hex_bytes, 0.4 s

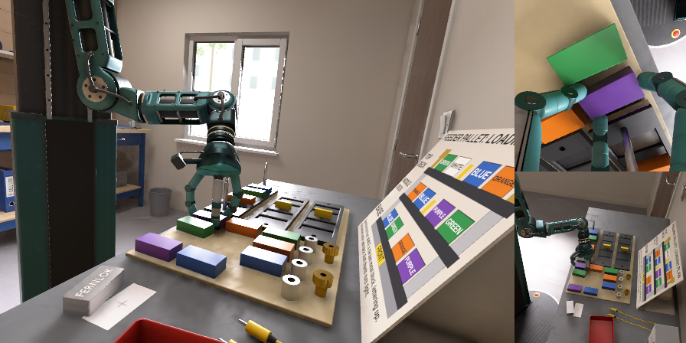R -71 204 554, 0 100 0, -14 0 99, 55, tips 0 -27 153, 47 27 153, -22 13 152. Base. Camera 235, 2 17 98, 99 -10 0

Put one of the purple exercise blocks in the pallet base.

8047F96DD800800800BAD8008008008008008007F2806805800800800
